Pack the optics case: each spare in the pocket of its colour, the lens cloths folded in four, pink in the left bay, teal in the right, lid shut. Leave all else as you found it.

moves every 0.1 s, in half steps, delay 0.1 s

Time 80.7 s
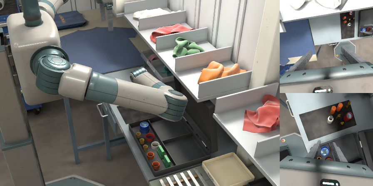C535 R501775601510596526598495481052e523694505 L453694686500600500535500406128e385663722

R503494541509548494500
R503496541511548496500
R503496539511548496500
R503496537511548496500
R503494537511548494500
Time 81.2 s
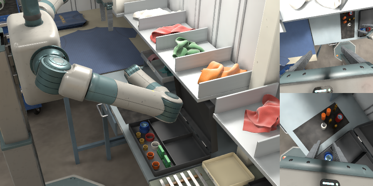C535 R502774609521594527587494451052e519701513 L453694686500600500535500406128e386663722

R501494537509548494500e476532553
R501494539511546494500e476528555
R501494539509546496500
R501494539511548496500
R501494539511548496500
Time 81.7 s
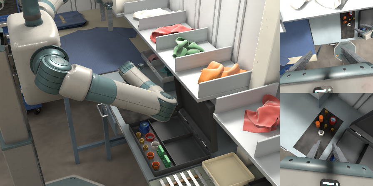C535 R502774617532591524567496426052e515707523 L453694686500600500535500406128e386663721

R501494537511548494500
R501496537509546494500
R502504543509546494500
R505514548509542496500
R506522546507530497500e465520557
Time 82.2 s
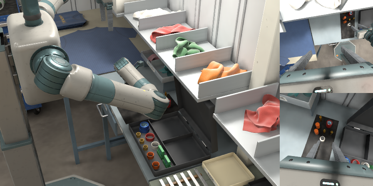C535 R503774625542589518541499409052e507713534 L453694686500600500535500406128e386663721

R505526538e474512542
R504520523e485504526
hold
hold
hold
